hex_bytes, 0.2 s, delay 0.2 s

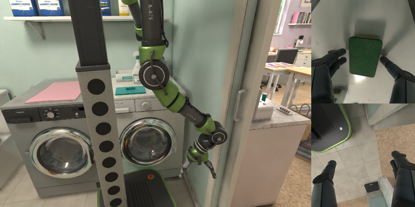R 181 611 565, 8 100 0, 100 -8 -2, 126, tips 0 -75 146, 12 74 147, -12 74 147. L 38 403 1527, -12 99 7, 86 14 -49, 80, tips 0 49 145, 12 -48 146, -12 -48 147. Base. Camera 1282, -1 41 91, 100 2 0

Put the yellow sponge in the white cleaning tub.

8008008008008008000008008008008008008008008008008008008008008008007508007D8800800822800800822800800800800
